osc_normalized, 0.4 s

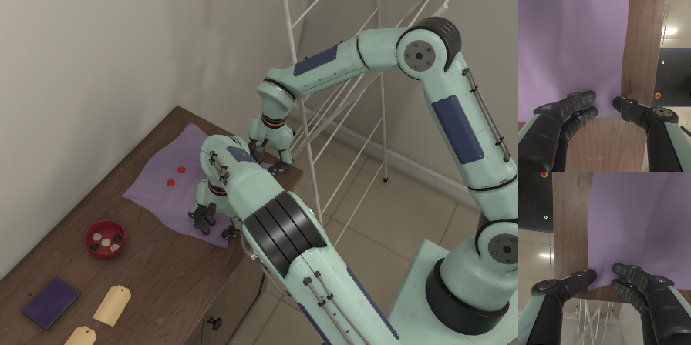R 624 -287 22, 0 0 -100, 100 6 0, 23, tips 0 -24 176, 15 22 178, -15 22 178. L 620 -51 22, 0 -1 -100, -100 -6 0, 25, tips 0 25 176, 15 -23 178, -15 -23 178. Camera 287 585 1182, 23 -57 -79, -86 -50 11

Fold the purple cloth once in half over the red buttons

[0.050, 0.002, -0.002, 0.000, 0.000, 0.000, 0.85, 0.000, 0.034, -0.002, 0.000, -0.041, -0.002, 0.000, -0.041, -0.003, 0.053, 0.002, -0.001, 0.000, 0.000, 0.000, 0.83, 0.000, -0.032, 0.000, 0.000, 0.032, -0.001, 0.000, 0.033, -0.001]
